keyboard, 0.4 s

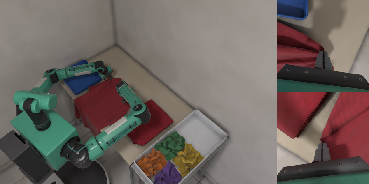R -59 1458 1085, 29 92 25, -95 30 -1, 2. L -234 1459 1293, 33 91 25, 72 -42 55, 3. Base. Camera 1543, 0 79 61, 100 0 0

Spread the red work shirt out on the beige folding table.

R> x1 L> x3 B 71 -16 0.0
